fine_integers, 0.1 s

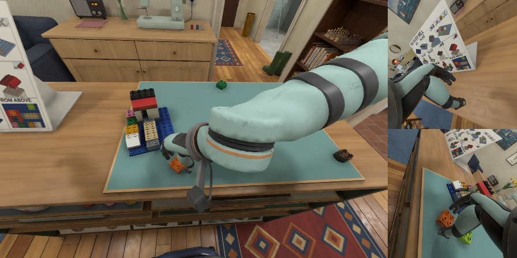R 404 -12 35, -1 0 -100, 72 69 -1, 47, tips 13 9 105, 18 69 105, 3 69 105. L 437 322 151, 0 0 -100, -77 -64 0, 44, tips 12 -11 104, 18 -67 105, 3 -67 105. Base. Head -9 32. Camera 252 -12 343, 62 -13 -77, -14 -99 5
40446,-1153,3544,-12341,-28833,60,4701,1288,932,10470,1803,6884,10549,317,6901,10549,43721,32152,15108,28415,-13328,11,4415,1206,-1055,10447,1810,-6746,10537,310,-6714,10508,0,0,0,-1490,5511

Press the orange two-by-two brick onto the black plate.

40538,-1186,2904,-12365,-28809,73,4717,1296,918,10470,1799,6873,10545,320,6907,10544,43690,32131,15123,28425,-13334,10,4422,1213,-1063,10449,1807,-6762,10537,313,-6721,10503,-3,-17,-1,-1487,5507
